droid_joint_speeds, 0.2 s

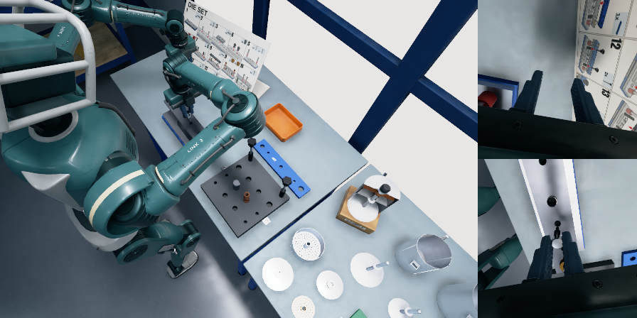R joints 107 9 -104 103 -76 75 7, 365 34 1027, 0 1 -100, 99 -11 0, 14. L joints 98 45 -109 86 96 -77 -57, 521 264 968, 0 0 -100, 99 -11 0, 40. Torso joints 443. Base. Camera 74 -530 1808, 33 34 -88, 73 -68 1

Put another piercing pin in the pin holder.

[-0.03, -0.01, -0.02, -0.01, -0.03, -0.02, 0.00, 1.00, 0.00, 0.00, 0.00, 0.00, 0.00, 0.00, 0.00, 0.64, 0.000, 0.000, 0.000, 0.00]
